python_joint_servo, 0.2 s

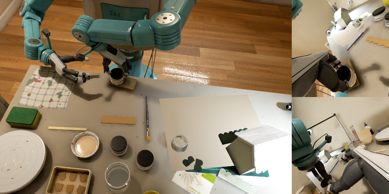R joints 4 44 -8 122 111 -43 10, 403 -121 858, -25 94 -21, 96 27 7, 79, tips 15 0 125, 21 94 126, 4 93 125. L joints 104 -10 -102 94 -82 114 14, 380 -5 819, 0 0 -100, 0 -100 0, 49, tips 15 -15 124, 22 -79 125, 4 -78 125. Torso joints 183. Camera 926 113 1485, -55 1 -83, -9 99 8
right.servo_j([0.076, 0.770, -0.145, 2.128, 1.945, -0.752, 0.173])
right.gripper.move(0.079)
right.move_thumb(0.015, 0.000, 0.125)
right.move_index(0.021, 0.094, 0.126)
right.move_middle(0.004, 0.093, 0.125)
left.servo_j([1.821, -0.173, -1.786, 1.633, -1.431, 1.986, 0.253])
left.gripper.move(0.049)
left.move_thumb(0.015, -0.015, 0.124)
left.move_index(0.022, -0.079, 0.125)
left.move_middle(0.004, -0.078, 0.125)
torso.move(0.183)

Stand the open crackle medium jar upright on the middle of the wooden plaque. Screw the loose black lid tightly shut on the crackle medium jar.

right.gripper.move(0.078)
left.gripper.move(0.034)
left.move_thumb(0.015, -0.030, 0.122)
left.move_index(0.020, -0.068, 0.124)
left.move_middle(0.005, -0.071, 0.124)
